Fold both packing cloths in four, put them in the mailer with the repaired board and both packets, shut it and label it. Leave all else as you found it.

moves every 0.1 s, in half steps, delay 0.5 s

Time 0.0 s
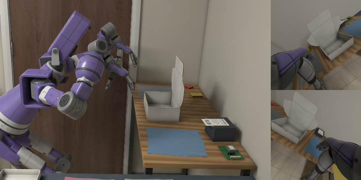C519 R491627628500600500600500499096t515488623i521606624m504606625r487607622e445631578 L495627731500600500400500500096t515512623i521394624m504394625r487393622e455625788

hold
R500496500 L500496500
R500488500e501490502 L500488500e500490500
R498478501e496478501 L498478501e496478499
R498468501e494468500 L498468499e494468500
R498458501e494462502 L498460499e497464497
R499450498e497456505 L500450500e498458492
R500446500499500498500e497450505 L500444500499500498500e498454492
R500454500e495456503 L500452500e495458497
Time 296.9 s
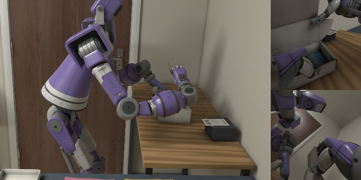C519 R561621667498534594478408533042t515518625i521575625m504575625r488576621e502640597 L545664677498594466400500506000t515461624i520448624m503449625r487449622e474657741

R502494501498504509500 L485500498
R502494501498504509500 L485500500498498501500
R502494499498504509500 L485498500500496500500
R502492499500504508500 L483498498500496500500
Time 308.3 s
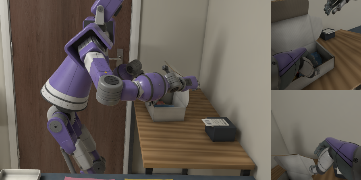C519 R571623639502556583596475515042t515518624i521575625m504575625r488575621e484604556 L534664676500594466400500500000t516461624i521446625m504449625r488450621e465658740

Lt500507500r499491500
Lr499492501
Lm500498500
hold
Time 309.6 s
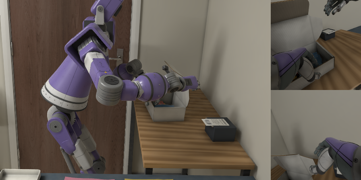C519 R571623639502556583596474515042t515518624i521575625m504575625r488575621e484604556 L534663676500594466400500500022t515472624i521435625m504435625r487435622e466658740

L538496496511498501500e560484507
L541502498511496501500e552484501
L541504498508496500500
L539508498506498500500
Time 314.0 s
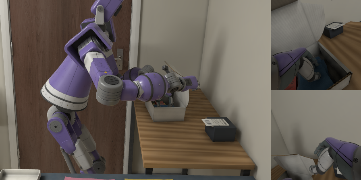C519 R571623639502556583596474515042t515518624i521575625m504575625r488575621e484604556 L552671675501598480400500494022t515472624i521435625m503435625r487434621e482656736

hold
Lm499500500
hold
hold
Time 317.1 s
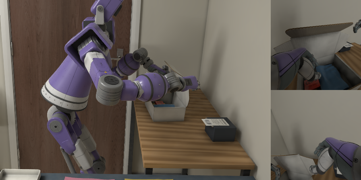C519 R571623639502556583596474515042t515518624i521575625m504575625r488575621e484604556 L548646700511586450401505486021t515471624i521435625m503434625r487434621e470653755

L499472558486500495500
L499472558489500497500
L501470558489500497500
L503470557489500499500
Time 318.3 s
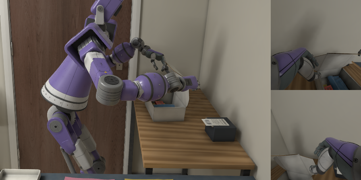C519 R571623639502556583596474515042t515518624i521575625m504575625r488575621e484604556 L547628736516566427401509486021t515471624i521435625m503434625r487434621e453642773

L537496507
L526498504
L513498501499498498500
hold
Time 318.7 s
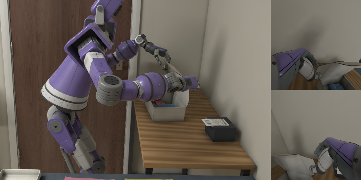C519 R571623639502556583596474515042t515518624i521575625m504575625r488575621e484604556 L554622743518559421402511486021t515471624i521435625m503434625r487434621e459640776

L499500498
hold
hold
hold
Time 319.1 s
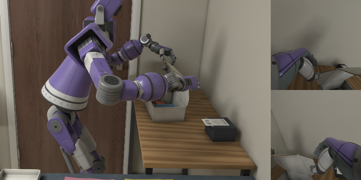C519 R571623639502556583596475515042t515518624i521575625m504575625r488575621e484604556 L561621745517558420402510486021t515471624i521435625m503434625r487434621e465638777

L502500499
R504500499 L506500498 B498500501
R507500496 L510500497500502500500 B497499502
R507498496500502500500 L512500497 B495499503
R509500496 L517500495500502500500 B493499504
R515500494500502500500 L521500494 B492499505
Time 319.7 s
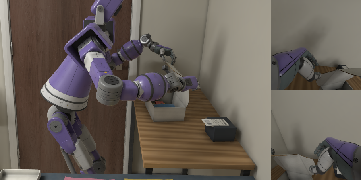C519 R571623639502556583596474515042t515518624i521575625m504575625r488575621e484604556 L561621744518557420402511485021t515471624i521435625m503434625r487434621e466638777

R516500492500502500500 L523500494500502500500 B491499506
R518500491500504500500 L529500492500502500500 B489498507
R520500491 L535500491500504500500 B487498508
R522500488500504500500 L535498491 B486498508
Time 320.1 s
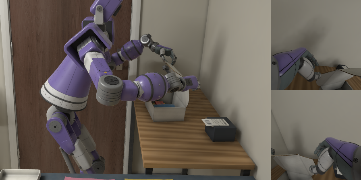C519 R571623639502556583596475515042t515518624i521575625m504575625r488575621e484604556 L562621744518557420402511486021t515471624i521435625m503434625r487434621e466638777

R526500487 L537500492500502500500 B486498508
R526500489500504500500 L541500491500502500500 B485498509
R526500489500504500500 L543500489500504500500 B485498510
R527500487500504500500 L543500489500504500500 B484497510
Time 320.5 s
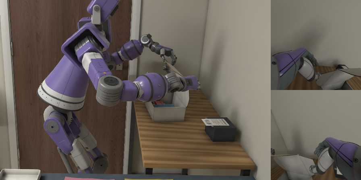C519 R571623639502556583596475515042t515518624i521575625m504575625r488575621e484605557 L562621744518557420402511486021t515471624i521435625m503434625r487434621e465637777

R527500487499504498500 L543500489499504498500 B484497510
R529500486499504498500 L544500486 B483497510
R527500487500506500500 L543498489500502500500 B484498510
R527500487 L543500489500504500500 B484498510
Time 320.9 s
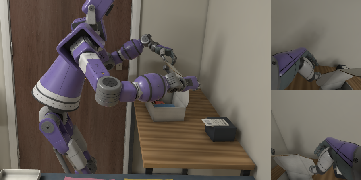C519 R571623639502556583596475515042t515518624i521575625m504575625r488575621e483606559 L562621744518557420402510486021t515471624i521435625m503434625r487434621e465635776

R526500489500504500500 L541500489 B484498509
R524500490500504500500 L539500490502502499500 B485497509
R522500488500504500500 L537500490502502499500 B486497509
R524500488500504500500 L537500490500502500500 B487498508
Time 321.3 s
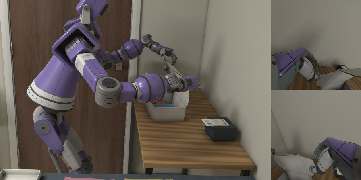C519 R571623639502556583595474515042t515518624i521575625m504575625r488575621e482608561 L562621744518557420402511486021t515471624i521435625m503434625r487434621e464633773

R522500490500504500500 L533500491500502500500 B488498507
R519500493 L530500494500502500500 B489499507
R517500493500502500500 L525500493500502500500 B491499506
R515500494 L521500494500502500500 B492499505
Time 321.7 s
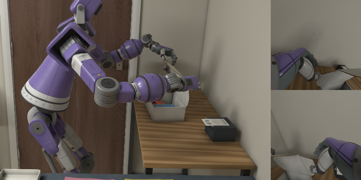C519 R571623639502556583596475515042t515518624i521575625m504575625r488575621e481609563 L562621744518557420402511486021t515471624i521435625m503434625r487434621e463630770

R511500495500502500500 L518500497 B493499504
R507500496500502500500 L512502497 B495499503
L508500498
R504502499 B499500501
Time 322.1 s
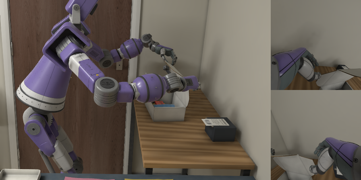C519 R571623639502556583596475515042t515518624i521575625m504575625r488575621e480609565 L562621744518557420402511486021t515471624i521435625m503434625r487434621e463628767

hold
hold
hold
hold
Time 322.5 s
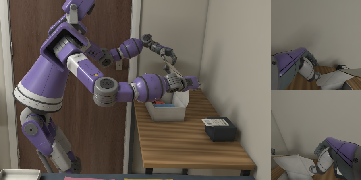C519 R571623639502556583596475515042t515518624i521575625m504575625r488575621e480610566 L562621744518557420402511485021t515471624i521435625m503434625r487434621e462626765

R500500500
hold
hold
R505500503499500504500t500504500i500496500m500495500r500495500 L501502496
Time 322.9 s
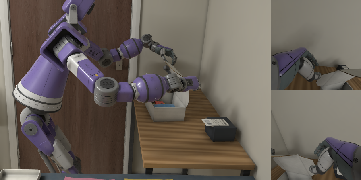C519 R572623639502556583596475515042t515518624i521575625m504575625r488575621e480610567 L562621744518557420402511485021t515471624i521435625m503434625r487434621e462626765

R510500508500500506500t500509500i500491500 L502504493
R516502512499500511500t500504500i500496500m500495500r500495500 L503508487
R521506515496502518500t500503500i500496500m500495500r500495500 L505512480501500502500
R520508522497502519500t500503500i500497500m500496500r500496500 L506514476
R514510523496502518500m500497500 L504512476499502502500
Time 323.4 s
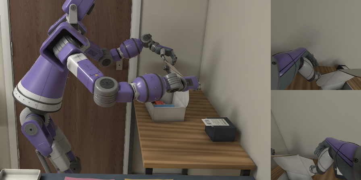C519 R572623639502556583596475515041t515518624i521575625m504575625r488575621e480610567 L562621744518557420402511485021t515471624i521435625m503434625r487434621e462626765

R507512525t500501500i501500500 L504514476
R502512524t500508498i500496499m500497499 L504516476500500500500
R498518525500500500500t500501500i500499500m500499500 L504518476
R496518526t500506499i500497499m500498499 L504516476
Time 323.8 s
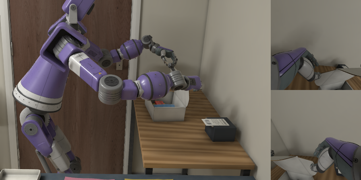C519 R575623642496557582598485515028t515525624i521568625m504568625r488568621e484608570 L563623741518558420402510485021t515471624i521435625m503434625r487434621e462627764

R498518523t500497501i500502501m500501500 L505514480
R499516519 L504512484
R497512513 L501510489
R498506509 L500506494
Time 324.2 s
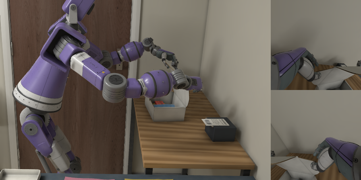C519 R576626647493557582599491514019t515530623i521564625m504565625r488567621e488608574 L564626736517557420401509486021t515471624i521435625m503434625r487434621e463629762

R499502504 L499504496
hold
L500500500
hold
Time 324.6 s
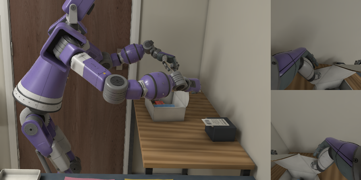C519 R576630652493557582599491514022t515529624i521566625m504565625r488567621e489610576 L565629732517557420401509486021t515471624i521435625m503434625r487434621e463631759

R500500500t500502500i500496499m500498500r500498500 Lt500498500i500501501m501503500r500503500
Rt500504500i500494499m500496500r500495500 Lt500495500i500503501m501505500r500505500
Rt500504500i500495500m500496500 Li500504500m500505500r500505500
Rt500504500i500497500m500496500r500495500 Lt500496500i500506500m500505500r500505500
Rt500503500i500496500m500496500r500495500 Lt500496500i500506500m500505500r500505500
Rt500503500i500496500m500496500r500495500 Lt500496500i500506500m500506500r500505500
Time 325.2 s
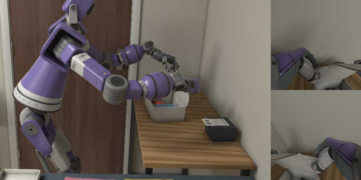C519 R576630652493557582599491514022t515528624i521566626m504565625r488567621e489610576 L564630731517557420401509486021t515471624i521435625m503434625r487434621e462631759

Rt499504500i500496500m500496500r500495500 Lt499496500i500507500m500506500r500505500
Ri500496500m500496500r500495500 Lt499496500i500506500m500506500r500505500
Rt500504500i500496500m500496500r500495500 Lt500499499i500503499m500501499r500506500
Rt500504500i500496500m500495500r500496500 Lt501489496i499506497m500503498r500506500
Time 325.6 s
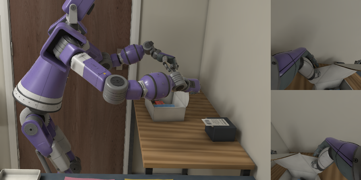C519 R576630652493557582599491514013t515532624i521560625m504561625r488561621e489610576 L564630731517557420401509486011t515466624i521439626m504440626r487440622e462631759

Rt500501500m500498500r500499500 Lt503478491i499510495m500505497r501503499
Rt501510497i500495498m500499499r500498499 Lt503471487i499513493m501507496r501505498
Rt502521491i499490495m500496497r500496498
Rt503527487i499486493m501493496r501496498 Li498513494m500507497
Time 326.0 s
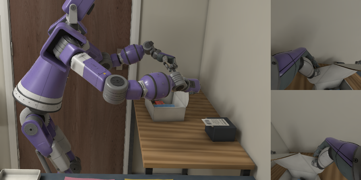C519 R576630652493557582599491514004t515536624i521555625m504556625r488555622e489610576 L564630731517557420401509486001t515463625i521447626m504447626r487446622e462631759

Rr501496498 Lr501505498
Ri498485493m500492496 Lm500507497
Li497514494
hold
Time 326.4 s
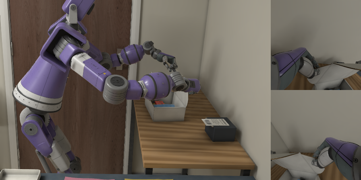C519 R576630652493557582599491514000t515538625i521552625m504553625r487553622e489610576 L564630731517557420401509486000t515461624i522449625m504448625r487448622e462631759

Rm501493497
hold
R498500499501504502500 L498500501498496501500
R495500497501510502500 L496500499498490501500
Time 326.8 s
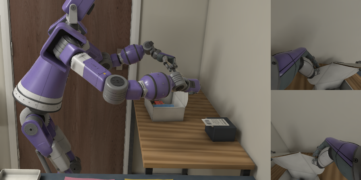C519 R576630652493557582599491514000t516540624i523552625m504553625r488552621e489610576 L564630731517557420401509486000t516461624i523449625m504449625r487449622e462631759

R491500496501518502500 L491500498498482501500r501505497
R487500497501522502500 L489500497499478502500
R485500498502524501500 L489502497499476502500
R485502500503524503500e485482475 L489502497498476501500
R486502502503524503500 L488504495496476501500
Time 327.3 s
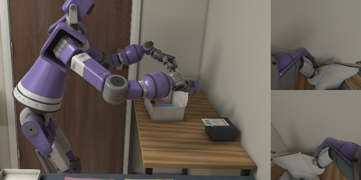C519 R576630653494557582599491513000t515540623i522552625m504552625r488552621e489610576 L564630731518557420402509485000t516461624i523449625m504449625r487449622e462631759

R486502502502524501500 L488504495496476501500
R488502501502526501500 L490502494498476501500
R490500503502526501500 L490502494498474501500
R490500503502526501500 L492502494498474501500
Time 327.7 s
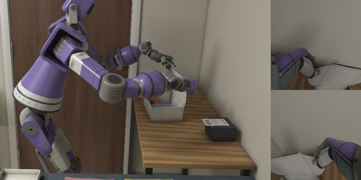C519 R574630652506557582600492499000t515540623i522552625m504553625r487553622e485607570 L563630731529556423405508470000t516461624i523449625m504449625r487449622e457636759

R490500503502526501500 L492504494498476501500
R491502504502526501500 L490504494496476501500
R489502507504524501500 L490504492496476501500
R487502507504524501500t504525489m501491495r501493497 L489504490498476501500
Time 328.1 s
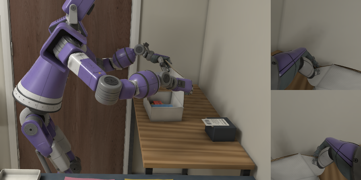C519 R571630652520555581598493481000t515540623i522552625m504553625r487553622e482609568 L561630730543555428412508454000t515461624i523449625m504448625r487448622e451641757

R487504507503526503500e499526521 L489504490499476502500
R486504510503526503500 L489504488499474502500
R484504510502526501500 L490504486498474501500i497512494m501508495r501508496
R485504512502526501500 L489504482496476501500e497514464
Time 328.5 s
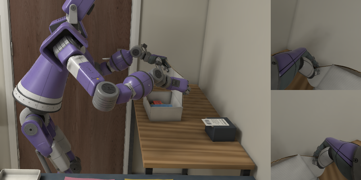C519 R570630653534555576593493463000t514540623i522551625m504553625r487555622e480617570 L560630730555554436422507438000t515461624i523449625m504448625r487447622e449646751

R485502514502524501500 L489504480496476501500e497508480
R488502516502520501500 L489504482498478501500e498506484
R490502515502518501500 L492504484498484501500e500504484
R493502512501514502500 L495504487498488501500e502502491
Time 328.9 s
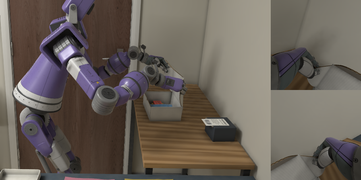C519 R567630653547553570585494447000t514540624i522551625m504553625r487554622e479622574 L557630729566553447434506425000t515461624i523449625m504448625r487447622e447650741

R494504510501508502500 L497502490499492502500e502498499
L498502494e502498501
hold
R499504502
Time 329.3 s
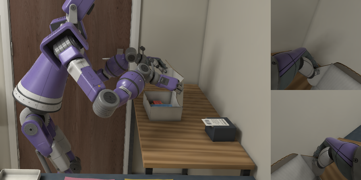C519 R565630655559552562574495433000t515540624i522551625m504553625r487553622e480628580 L555630726575552458448505415000t515461624i520449625m505448624r487449622e446653736

R499502502501500502500
L501502498500500500500
hold
hold
